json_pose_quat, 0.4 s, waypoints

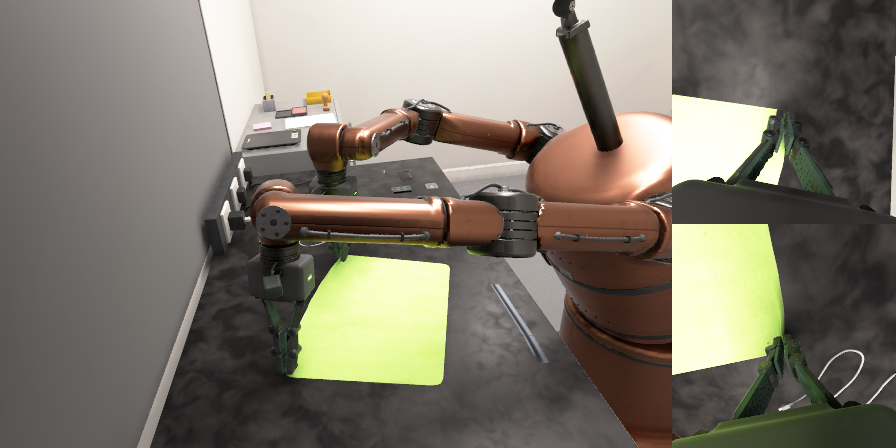R 806 39 21, 0 -1 -100, 95 -32 0, 3. L 917 364 23, 8 24 -97, 95 -32 -1, 3. Camera 812 932 580, 0 -88 -48, -99 6 -10
{"right": {"position": [0.806, 0.039, 0.021], "rotation": [0.002, 0.813, 0.582, -0.001], "gripper": 0.003}, "left": {"position": [0.917, 0.364, 0.023], "rotation": [0.077, -0.807, -0.577, -0.102], "gripper": 0.003}}

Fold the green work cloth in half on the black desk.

{"right": {"position": [0.800, 0.042, 0.027], "rotation": [0.004, 0.812, 0.583, -0.002], "gripper": 0.000}, "left": {"position": [0.911, 0.366, 0.028], "rotation": [0.076, -0.807, -0.577, -0.102], "gripper": 0.000}}
